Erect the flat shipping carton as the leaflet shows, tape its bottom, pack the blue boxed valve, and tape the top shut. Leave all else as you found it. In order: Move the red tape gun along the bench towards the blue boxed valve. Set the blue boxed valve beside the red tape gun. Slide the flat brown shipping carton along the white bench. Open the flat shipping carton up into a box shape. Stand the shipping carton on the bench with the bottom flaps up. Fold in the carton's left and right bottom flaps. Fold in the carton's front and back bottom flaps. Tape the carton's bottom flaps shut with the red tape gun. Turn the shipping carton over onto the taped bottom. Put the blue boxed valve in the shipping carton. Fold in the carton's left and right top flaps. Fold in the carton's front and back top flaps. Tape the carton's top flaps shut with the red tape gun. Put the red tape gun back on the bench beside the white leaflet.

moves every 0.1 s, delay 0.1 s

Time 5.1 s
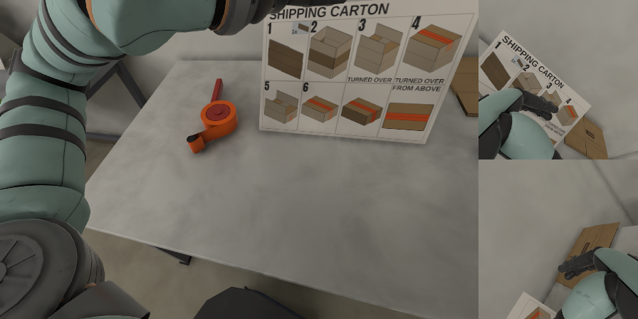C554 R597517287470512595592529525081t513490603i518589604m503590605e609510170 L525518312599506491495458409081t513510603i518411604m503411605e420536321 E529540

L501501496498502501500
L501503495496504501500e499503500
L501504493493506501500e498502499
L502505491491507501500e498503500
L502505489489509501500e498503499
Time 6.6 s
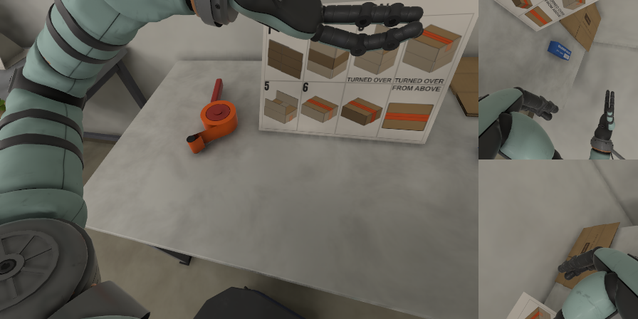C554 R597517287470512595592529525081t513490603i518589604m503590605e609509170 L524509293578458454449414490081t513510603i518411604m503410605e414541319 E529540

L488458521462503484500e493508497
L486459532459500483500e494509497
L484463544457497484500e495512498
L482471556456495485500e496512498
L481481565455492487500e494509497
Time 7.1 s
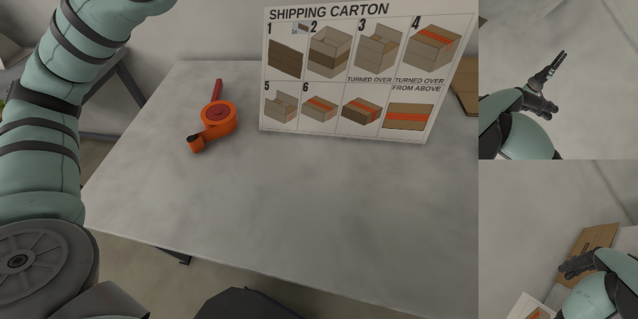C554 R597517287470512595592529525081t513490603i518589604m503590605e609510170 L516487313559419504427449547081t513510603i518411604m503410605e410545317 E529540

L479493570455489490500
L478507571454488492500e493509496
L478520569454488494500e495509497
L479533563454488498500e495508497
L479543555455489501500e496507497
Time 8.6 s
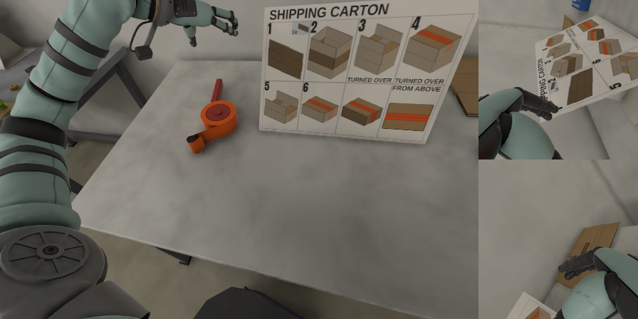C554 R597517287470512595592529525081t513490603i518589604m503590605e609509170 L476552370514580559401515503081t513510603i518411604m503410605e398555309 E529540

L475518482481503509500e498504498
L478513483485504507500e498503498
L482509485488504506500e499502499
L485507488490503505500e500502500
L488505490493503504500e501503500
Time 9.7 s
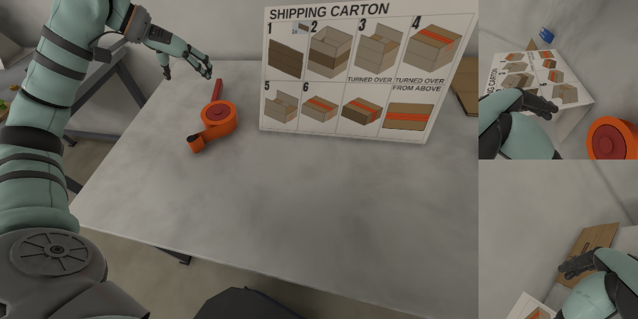C554 R597517287470512595592529525081t513490603i518589604m503590605e609509170 L460563357503597526401500511081t513510603i518411604m503410605e395558306 E529540

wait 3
L500497498
hold
hold
L503511512t500499500i500501500m500501500
L507523527t500495501i500505501m500505500
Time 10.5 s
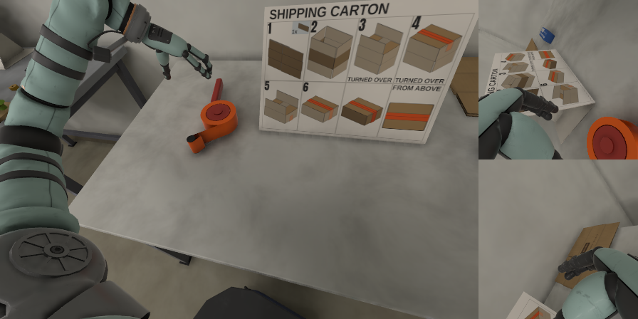C554 R597517287470512595592529525081t513490603i518589604m503590605e609509170 L460563357503596526401500511081t513510603i518411604m503410605e395558306 E529540

L509527532t500496501i500505501
L509527531500500500500t500492501i500509501m500507500
L508526530i500506500m500510500
L508526530t500492500i500507500m500512500
L509526531t500489500i500509500m500512500
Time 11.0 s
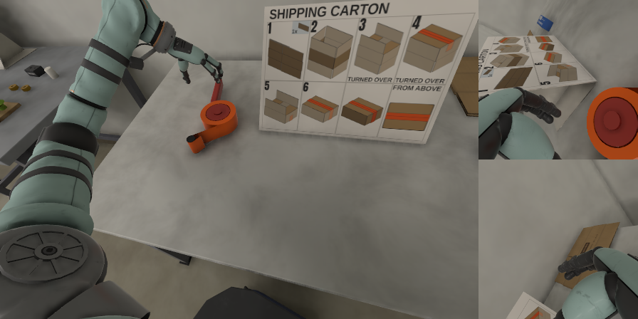C554 R597517287470512595592529525081t513490603i518589604m503590605e609509170 L464578374503597525401501512071t513503605i518420606m503418605e407566312 E529540

L508525529t500496500i500503500m500501500
L505515517t500485500i500511500m500503500
Lt500498500i500503500m500502500
L500498499t500493500i500504500m500504500
Lt501482497i500511499m500509499
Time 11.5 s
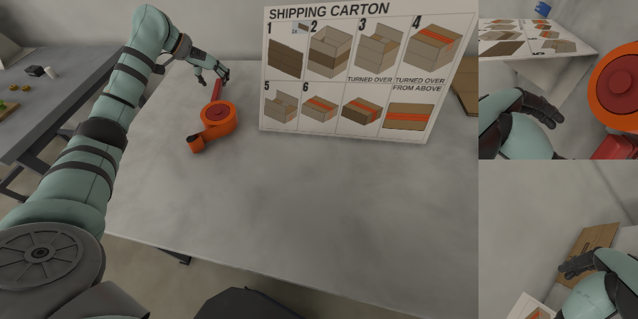C554 R597517287470512595592529525081t513490603i518589604m503590605e609509170 L468588385503597525401500512047t513489605i518431606m503428605e417569317 E529540

L499501499t500501500i500499500m500501500
L495512501500499500500
L491524503500498500500
L491526503
L493523501500499500500
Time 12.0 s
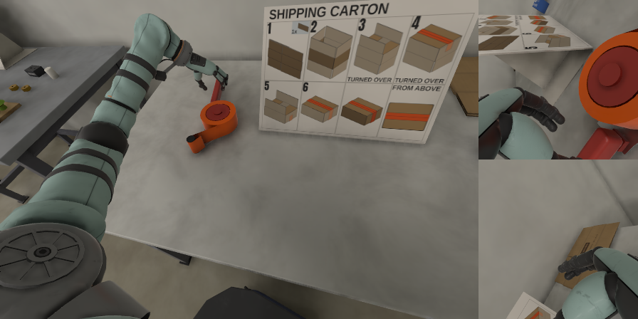C554 R597517287470512595592529525081t513490603i518589604m503590605e609510170 L466594386503597525401500510045t513489605i518431606m503431605e417572316 E529540

L496520500
L499517499
L500509499
hold
hold
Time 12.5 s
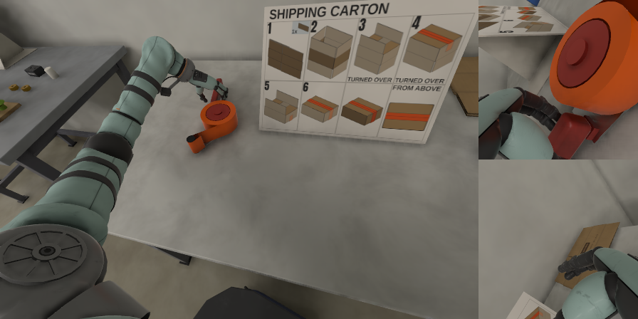C554 R597517287470512595592529525081t513490603i518589604m503590605e609510170 L464605387503597525400500509048t513491605i518430606m503431605e417577314 E529540

Lt500498500i500502500m500503500
Lt500496500i500505500m500505500
Lm500505500
Lt500496500i500505500m500505500
Lt500496500i500505500m500505500
Lt500496500i500506500m500505500
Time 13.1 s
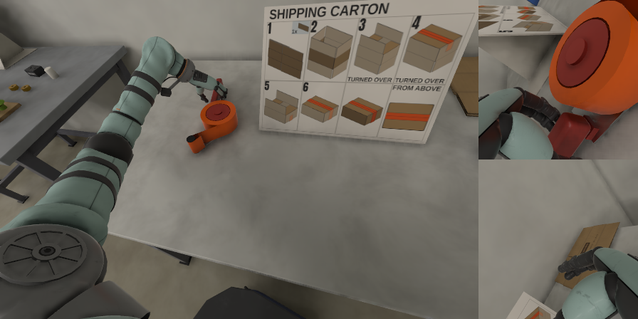C554 R597517287470512595592529525081t513490603i518589604m503590605e609510170 L464605387503597525400500509039t513487605i518435606m504436605e417577314 E529540

Lt500495500i500506500m500505500
Lt500495500i500506500m500505500
Lt500495500i500506500m500505500
Lt500495500i500500499m500499500
Lt500494500i500499500m500498500
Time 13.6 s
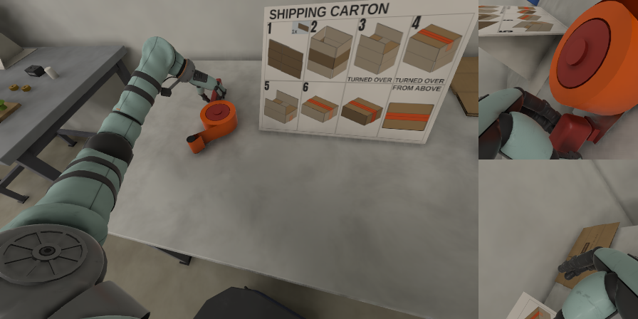C554 R597517287470512595592529525081t513490603i518589604m503590605e609510170 L464605387503597525400500509027t513481605i518442606m504442605e417577314 E529540

Lt500494500
Lt500494500i500499500
Lt500496499i500503500m500502500
Lt501487495i500509497m500505498
Lt502476490i499517495m500509497
Lt503470485i499521492m500511496
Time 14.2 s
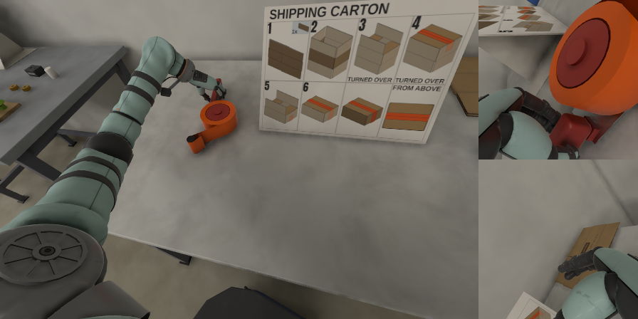C554 R597517287470512595592529525081t513490603i518589604m503590605e609510170 L464605387503597525400500509018t513474604i518443605m503443605e417577314 E529540

Lt503471486
hold
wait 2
L499483493e499498500
L499468488
L499464486
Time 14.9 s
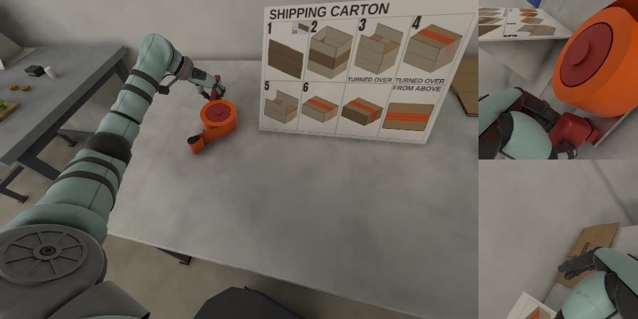C554 R597517287470512595592529525081t513490603i518589604m503590605e609510170 L464601385503597525400500509016t512472604i517443605m503443605e416577313 E529540

L498463485
L498463483
L498465481
L498467478
L497467475
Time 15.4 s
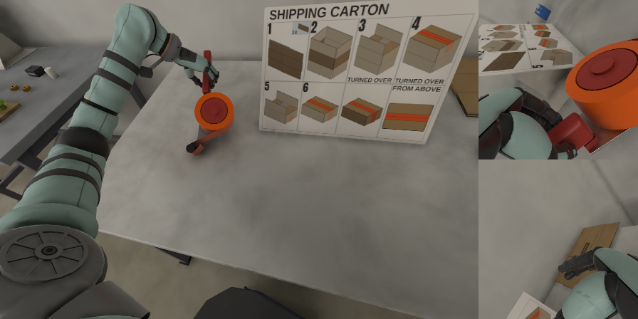C554 R597517287470512595592529525081t513490603i518589604m503590605e609509170 L463584378502596526400500509016t512472604i517443605m503443605e409570312 E529540

L497468471501500500500
L497469468502500499500t504473487i500522491m501511496
L497469466503500499500
L497469465504500499500e482489488
L497467467506501499500e484488489
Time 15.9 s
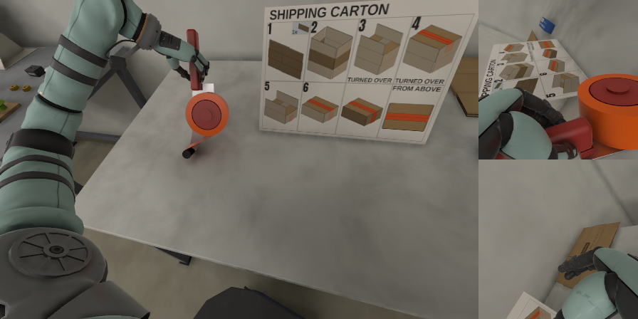C554 R597517287470512595592529525081t513490603i518589604m503590605e609510170 L462566361502595532400499508016t513472604i519444605m504443605e397562307 E529540

L497463469507501499500e487485491
L498459474507500499500
L499458479507500499500
L499473488504500499500
L499489495
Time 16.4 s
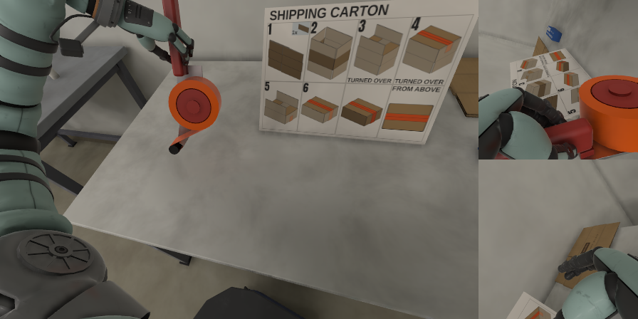C554 R597517288470512595592529525081t513490603i518589604m503590605e609509170 L461549349503590544400499509016t513472604i519444605m504443605e390553302 E529540

hold
hold
hold
B500497501
B501491502
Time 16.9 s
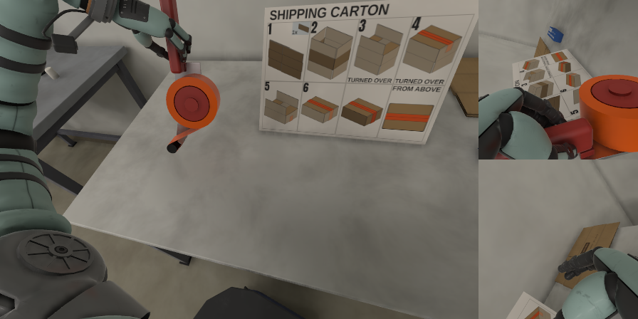C554 R597517288470512595592529525081t513490603i518589604m503590605e609509170 L460547348504589545400500509016t513472604i519444605m504443605e389552301 E529540

B502484503
Lt505472487 B503477505
B504470506
B504464507
B505459508
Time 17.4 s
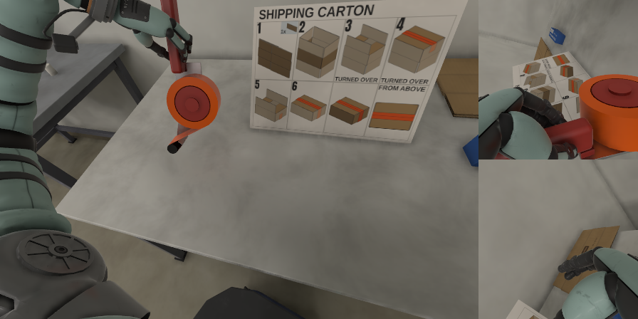C554 R597517287470512595592529525081t513490603i518589604m503590605e608510170 L461547348504589545400500509016t513472604i519444605m504443605e388552302 E529540

B506454509
B506449511
B506444512
B507440512
L502497497 B508437513
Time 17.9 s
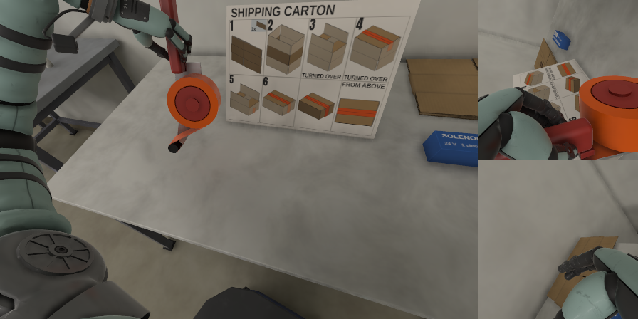C554 R597517288470512595592529525081t513490603i518589604m503590605e606510170 L461547348504589545400500509016t513472604i519444605m504443605e387552303 E529540

B508435513
B508433514
B509431514
Lt506472487 B509430514
B509430514
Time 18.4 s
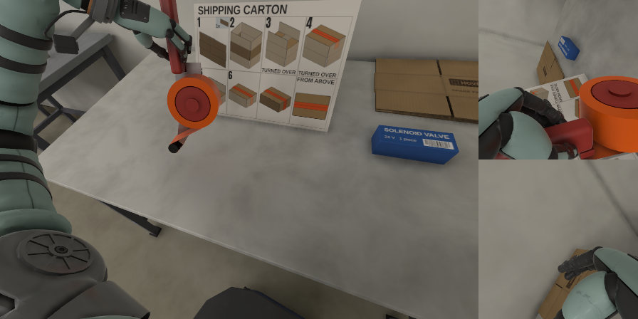C554 R597517288470512595592529525081t513490603i518589604m503590605e605509171 L461547348504589545400500509016t513472604i519444605m504443605e387552303 E529540

B509430514
B508432514
B508434514
B508436513
B508439513
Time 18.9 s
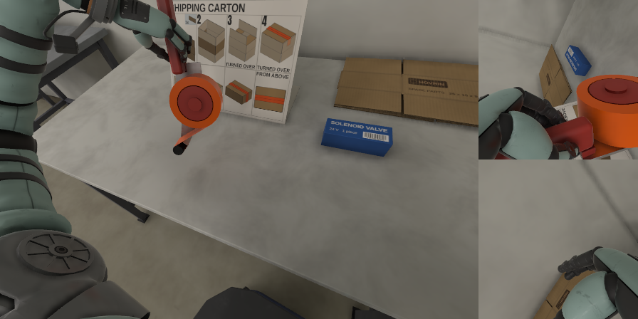C554 R597517288470512595592529525081t513490603i518589604m503590605e605509171 L460547348504589545400500509016t515473604i519444605m504444605e386552304 E529540

B507443512
B506447511
B506452510
B505458508
B504463507
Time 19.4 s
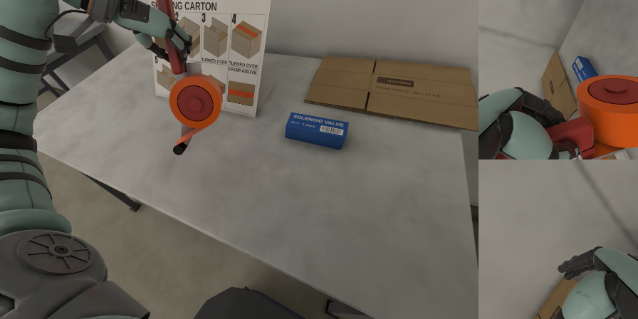C554 R597517288470511595592530525081t513490603i518589604m503590605e606509171 L460547348504589545400500509016t515473604i519444605m504444605e387552303 E529540

Lt503472487i498522491m500509497 B504468507
B503475506
B502481504
B501488502
B501495501
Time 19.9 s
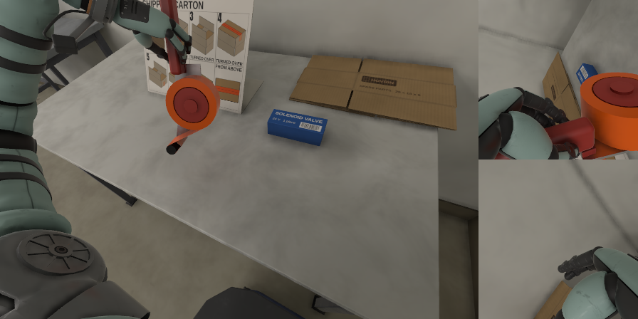C554 R597517288470512595592530525081t513490603i518589604m503590605e608509170 L460547348503589545400500509016t514473604i522445605m504444605e388552302 E529540

hold
Li494522490
hold
hold
Li503520492
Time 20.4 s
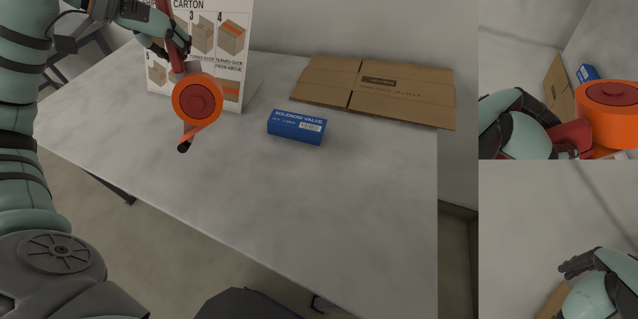C554 R597517288470512595592529525081t513490603i518589604m503590605e609509170 L460547348504589545400500509015t514473604i513444605m503445604e390552301 E529540

hold
hold
L495498494500494500500t501472486i502521491m500507497
L490498489500488500500
L487498486500485499500
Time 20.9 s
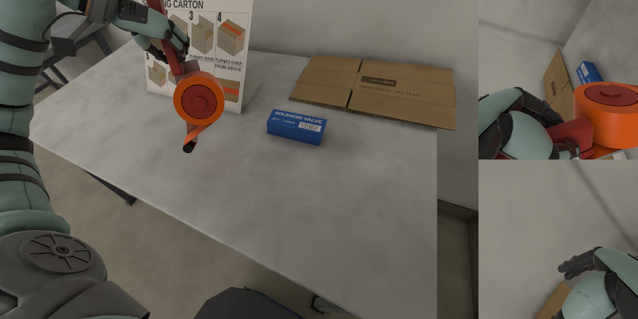C554 R597517288470512595592529525081t513490603i518589604m503590605e609509170 L459547346500589545400500502016t516473604i518444605m504445605e388552300 E529540

L486498485500483499500t501472487i498522491
L486498486499481500500
L487499488499481500500
L488499490500482500500
L489498493499482500500t505471487m500511496
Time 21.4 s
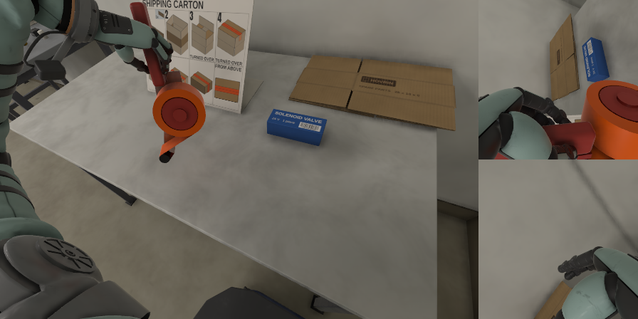C554 R597517288470512595592529525081t513490603i518589604m503590605e609509170 L451548340486589543405501468016t512473604i523446605m504443605e382552293 E529540

L491498495499481500500
L492498498500481500500
L494498501500481500500t507471486i494520491
L495498504500481500500
L497498508500482500500
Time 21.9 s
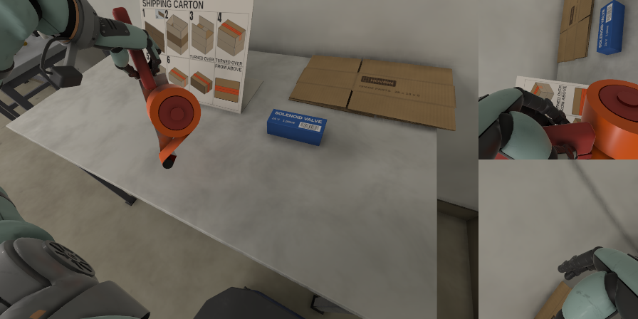C554 R597517288470512595592529525081t513490603i518589604m503590605e609509170 L446548340472590534423500436016t512474604i519446605m504443605e380546290 E529540

L498498511500482500500i499520491
L500498513500481500500
L501498515500481499500m501507497
L502498519501482499500
L503497521501482500500
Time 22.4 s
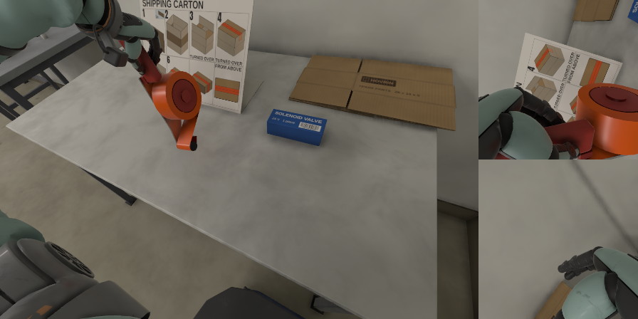C554 R597517288470512595592529525081t513490603i518589604m503590605e609509170 L445549348462590521451499413016t515473604i518445605m504445604e383529290 E529540

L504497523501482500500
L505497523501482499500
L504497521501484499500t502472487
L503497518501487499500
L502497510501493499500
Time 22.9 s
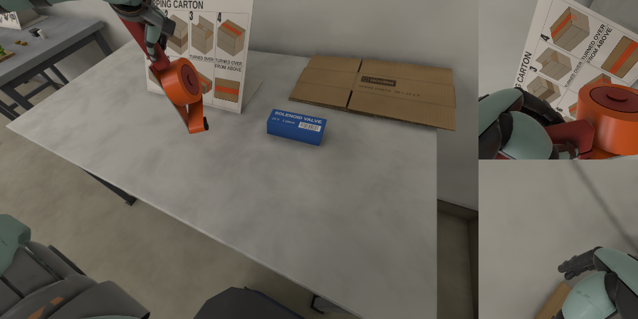C554 R597517288470512595592529525081t513490603i518589604m503590605e609509170 L447549360456590507483499402016t515473604i518445605m504445604e399505290 E529540

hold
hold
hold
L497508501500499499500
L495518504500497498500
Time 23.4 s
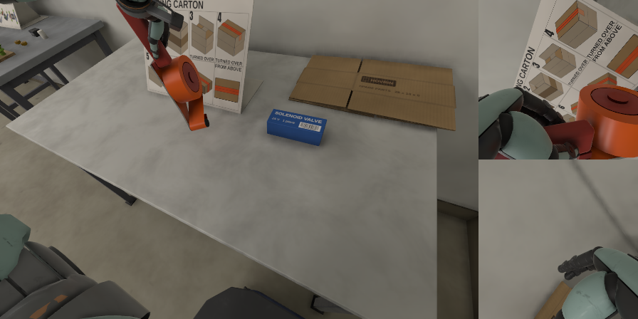C554 R597517287470512595592529525081t513490603i518589604m503590605e609509170 L447550362457590506487500401016t514473604i518445605m504444604e403502291 E529540

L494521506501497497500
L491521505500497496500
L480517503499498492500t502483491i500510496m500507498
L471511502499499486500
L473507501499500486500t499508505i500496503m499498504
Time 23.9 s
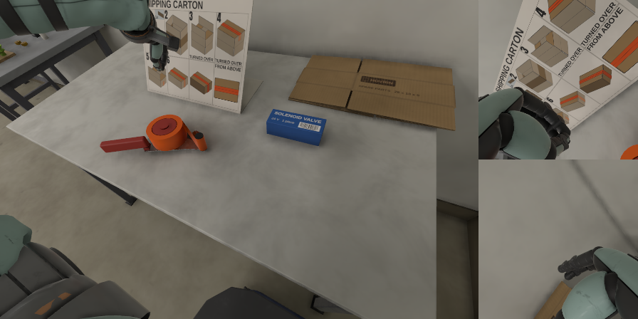C554 R597517288470512595592530525081t513490603i518589604m503590605e608509170 L442561365464593503491500400000t513459599i518454602m504452601e398508292 E529540

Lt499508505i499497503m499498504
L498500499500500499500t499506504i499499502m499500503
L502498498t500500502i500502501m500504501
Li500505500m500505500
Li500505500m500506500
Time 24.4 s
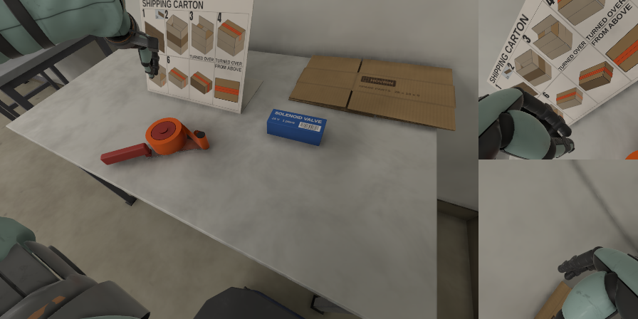C554 R597517288470512595592529525081t513490603i518589604m503590605e609509170 L436563366476597502491500400000t512465604i518452605m503454606e388519291 E529540

Li500506500
L496500497500499498500i500503500m500500499
L488506491501497493500t500507501i500495501m500491501
L480511485501496488500t500520501i501482501m500483501
L477513483501496486500t500523500i501474500m500476500
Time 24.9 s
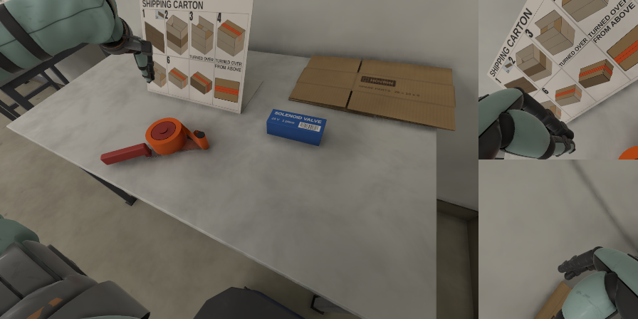C554 R597517288470512595592529525081t513490603i518589604m503590605e608509170 L433565363483598502494501400001t512467606i518455606m503453606e384527290 E529540

L477513483501495486500t500521499i500479499
L477512482501494487500i499488498m500488499
L477512482501494487500
L477513483501495487500
L477513483501495487500
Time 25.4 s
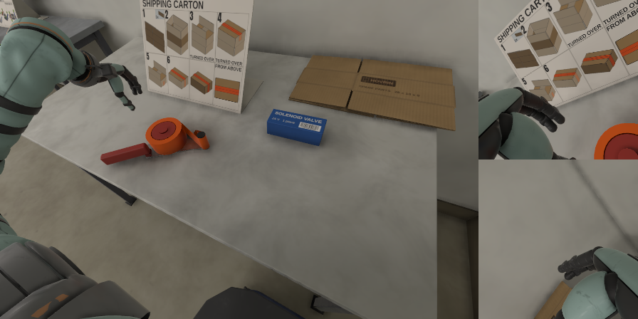C554 R597517288470512595592529525081t513490603i518589604m503590605e609509170 L421573354510599505505504400047t512491605i518431606m503431605e374560279 E529540

L477513483500495487500
L478514483500495486500
L478514483501495486500
L478513483501494487500
L478513483501494487500
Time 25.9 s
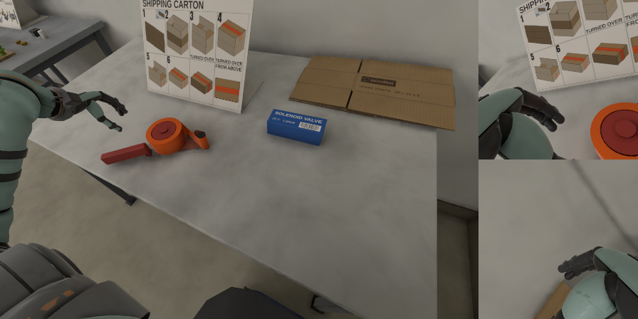C554 R597517288470512595592529525081t513490603i518589604m503590605e609509170 L409581346536593509515503401048t512491605i518431606m503431605e374580262 E529540

L478513483501495487500e511527475
L478513483501495487500
L481512485501496488500
L489506492500498493500
L497501497
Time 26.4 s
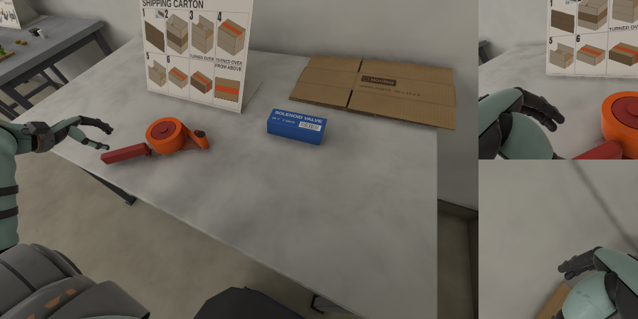C554 R597517288470512595592529525081t513490603i518589604m503590605e609509170 L399588338555583515524501403048t512491605i518431606m503431605e380593247 E529540

hold
hold
hold
L507511501
L513524502e516520500
L513527501e519521499
